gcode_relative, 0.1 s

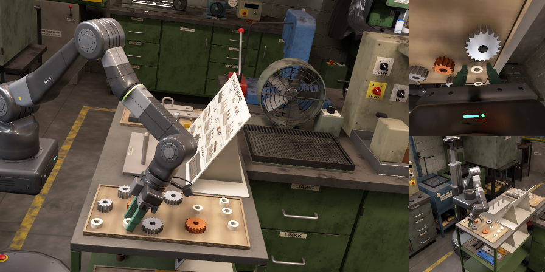R 477 -406 24, -42 -7 -91, 18 -98 0, 44. Base. Camera 540 -1416 737, 9 91 -41, 99 -3 13

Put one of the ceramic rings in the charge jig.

G91 G1 X-0.2 Y-0.3 Z-0.2 A0.0 B0.0 C0.3 S19.1
